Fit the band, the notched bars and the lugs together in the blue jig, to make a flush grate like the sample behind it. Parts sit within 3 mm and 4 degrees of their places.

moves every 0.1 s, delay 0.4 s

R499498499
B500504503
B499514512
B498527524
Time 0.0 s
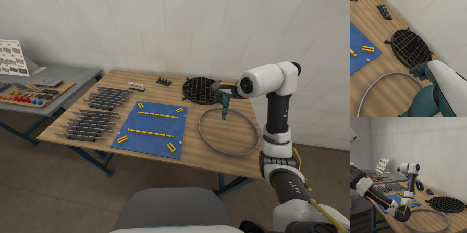C550 R554596340500600500497500600096t515488623i521606624m504606625r487607622l472604602e590608280 E498547

B497540534
B497550542
B496557548
B495560551
R501499498 B495558549
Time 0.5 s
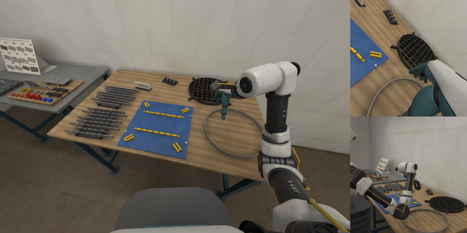C550 R552596340499600500497500600096t515488623i521606624m504606625r487607622l472604602e586608280 E498547

B495553545
B496545539
B497534530
B499522519
hold
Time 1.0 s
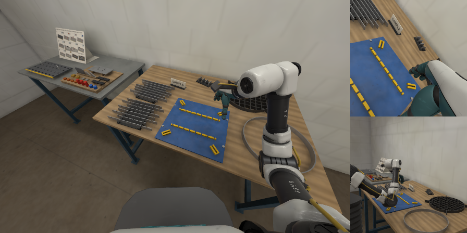C550 R555596340500600500497500600096t515488623i521606624m504606625r487607622l472604602e592608279 E498547

hold
hold
hold
hold
hold
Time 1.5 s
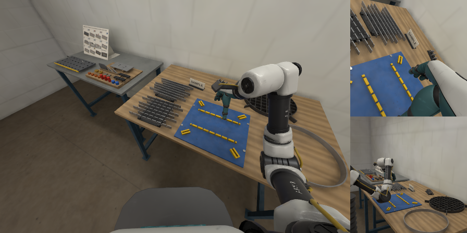C550 R555596340500600500497500600096t515488623i521606624m504606625r487607622l472604602e592607279 E498547

hold
hold
hold
hold
hold
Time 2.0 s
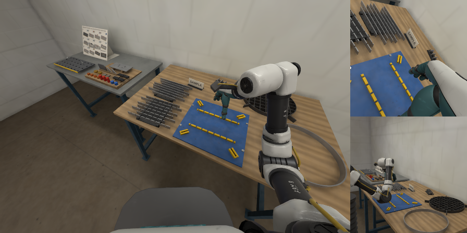C550 R554596340500600500497500600096t515488623i521606624m504606625r487607622l472604602e590608280 E498547

E497500
E479503
E448508
E415513
E393516
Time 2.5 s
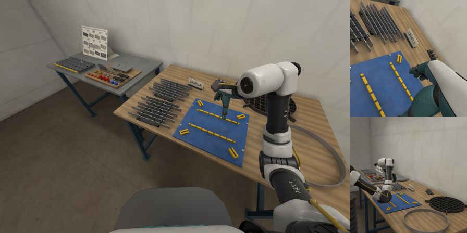C550 R554596340500600500497500600096t515488623i521606624m504606625r487607622l472604602e590608280 E498547

E390516
E406514
E439509
hold
hold
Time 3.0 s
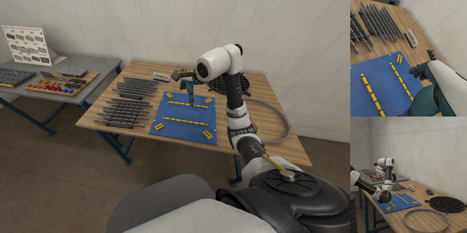C554 R503595351500600500456500590096t515488623i521606624m504606625r487607622l472604602e561606311 E474550

hold
hold
hold
hold
hold
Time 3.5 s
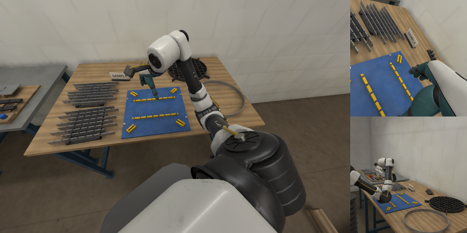C555 R477594349500600500438500579096t515488623i521606624m504606625r487607622l472604602e542606321 E462552

R500494498e503495500
R500487498e503488499
R500478498e503480498
R499473498e502475498
R499469498e500472499
R499470499e501473499
R500473499e503474499
R500477499e505477498
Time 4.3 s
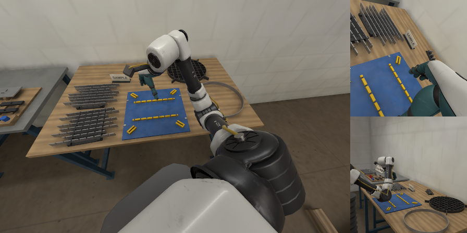C555 R476593349500600500438500579096t515488623i521606624m504606625r487607622l472604602e540604322 E462552

R500479499e504478498
R499479499e504479498
R499477498e503478498
R499479498e504479498
R499484498e506482497
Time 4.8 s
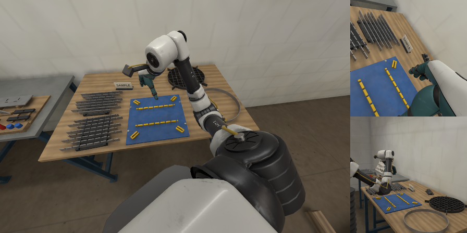C554 R475593351500600500438500579096t515488623i521606624m504606625r487607622l472604602e538604323 E462552

hold
hold
hold
hold
hold
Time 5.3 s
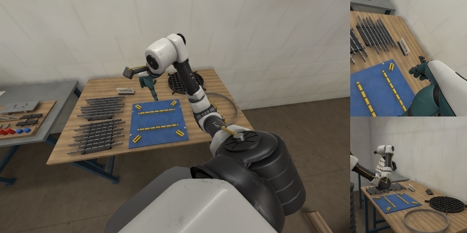C554 R474595352500600500438500579096t515488623i521606624m504606625r487607622l472604602e538606323 E462552

hold
hold
Ri501500500r500489501l500498501
Ri502500500m501500500r500458494l502476507
Ri502500500m502500500r502437467l506446496
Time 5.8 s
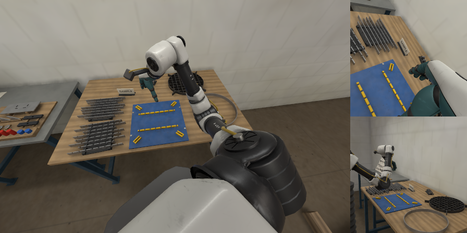C554 R474595352500600500438500579096t515488623i521606624m504606625r487607622l472604602e538607323 E462552

Rm502500500r503451448l507440468
Rl505463455
Rl501490466
Rl500500486
Rr500500495l500501494
hold
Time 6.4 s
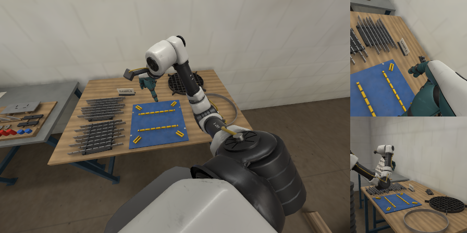C554 R474595352500600500438500579096t515488623i523606624m506606625r490540574l479538576e538607323 E462552

R499499498
R499499497499500501500
R498500496498499501500
R498500495497499502500
R497501493497499502500
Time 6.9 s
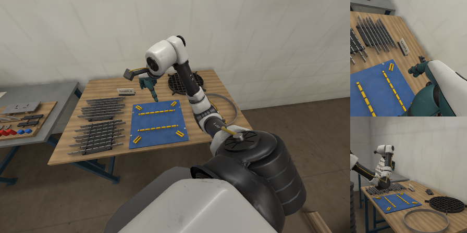C554 R474595352500600500438500579096t515488623i523606624m506606625r490540567l479539560e538607323 E462552

R497501492496499503500
R496502490495499504500
R496502489494499504500
R496503488493499504500
R496503487492499505500
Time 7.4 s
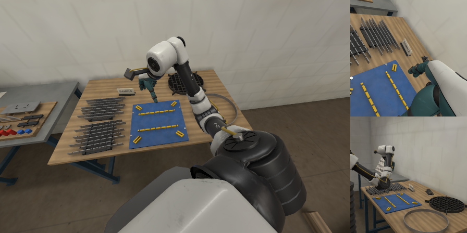C554 R473596350497600496437502578096t515488623i523606624m506606625r490540566l479539560e539607322 E462552

R495503486490499505500
R495502484489499506500
R495502483488499506500
R496501482487500507500
R496500481486500507500
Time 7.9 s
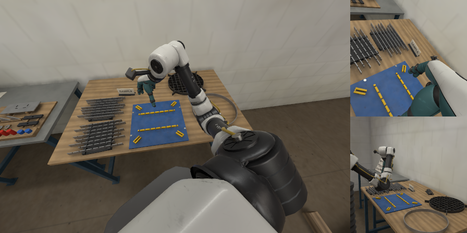C554 R471598345490598484436506576096t515488623i523606624m506606625r490540566l479539560e542608321 E462552

R497499479484500507500
R498497478483500507500
R498495478481500507500
R499494478479501507500
R499492478478501507500
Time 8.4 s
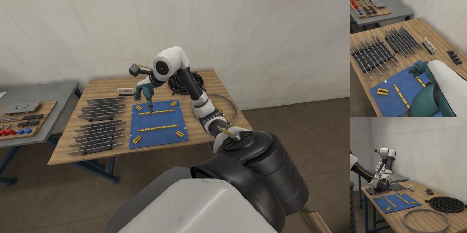C554 R468599336479590462434515573096t515488623i523606624m506606625r490540566l479539560e546610319 E462552

R501490479477502507500
R502487480475502507500
R503484482473503506500
R504481484471503505500
R505479486470503505500
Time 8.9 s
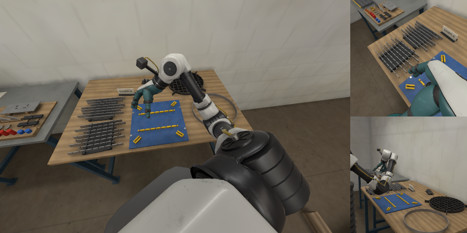C554 R467596324469569435432531566096t515488623i523606624m506606625r490540566l479539560e551611317 E462552

R506477489468503504500
R508475493467503504500
R509474497465503503500
R511473502463504502500
R512472508462503501500
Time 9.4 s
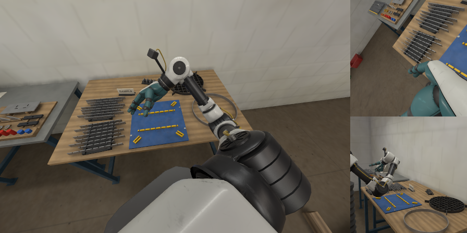C554 R470585315459523412431556546096t515488623i523606624m506606625r490540566l479539560e557612314 E462552

R513471514461503501500
R514472519460502501500
R515474524458502500500
R517477531457501499500
R518480536456501499500
